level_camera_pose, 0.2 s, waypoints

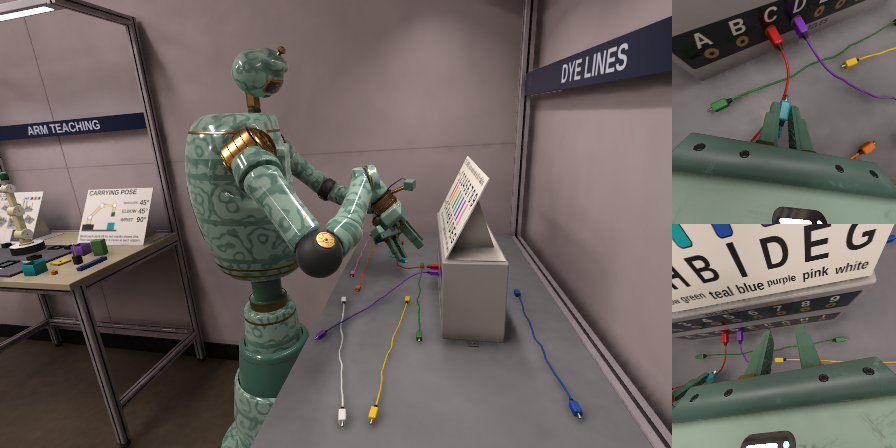R 191 320 882, 61 78 -10, -17 1 -98, 30. L 185 457 1120, 37 79 -49, -80 1 -60, 13. Base. Camera 528, -2 28 96, 100 8 0
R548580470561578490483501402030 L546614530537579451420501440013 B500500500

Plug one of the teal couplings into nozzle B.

R548580471 L549613529545579458431501427000 B500499500
